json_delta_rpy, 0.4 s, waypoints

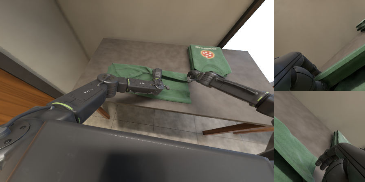R 600 -308 40, 18 1 -98, 98 0 18, 35, tips 13 16 104, 17 63 106, 3 63 106, -11 64 102, -23 65 92. L 619 -78 38, 64 0 -76, -76 0 -64, 0, tips 12 -34 105, 16 -45 106, 2 -42 105, -10 -38 102, -23 -40 92. Base. Camera 120 9 586, 50 8 -86, 16 -99 0

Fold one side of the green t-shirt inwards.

{"right": {"position": {"x": -2.4, "y": -17.1, "z": 0.0}, "rotation": {"roll": -0.1, "pitch": 0.0, "yaw": 0.0}, "grip": 0.44, "thumb": {"thumb_x": -1.6, "thumb_y": -1.0, "thumb_z": -0.2}, "index": {"index_x": 0.0, "index_y": 0.3, "index_z": 0.2}, "ring": {"ring_x": 0.0, "ring_y": -0.2, "ring_z": -0.1}, "little": {"little_x": 0.2, "little_y": -0.4, "little_z": -0.1}}, "left": {"position": {"x": -5.9, "y": 0.5, "z": 0.2}, "rotation": {"roll": 0.1, "pitch": 0.0, "yaw": 0.0}, "thumb": {"thumb_x": 3.3, "thumb_y": -21.8, "thumb_z": -9.0}, "index": {"index_x": -0.1, "index_y": 12.3, "index_z": -4.7}, "middle": {"middle_x": 1.1, "middle_y": 4.6, "middle_z": -2.5}, "ring": {"ring_x": 0.0, "ring_y": -0.5, "ring_z": -0.1}, "little": {"little_x": 0.3, "little_y": -0.3, "little_z": 0.0}}, "base": {"forward": -0.1, "left": -0.1, "turn_left": 0.0}}
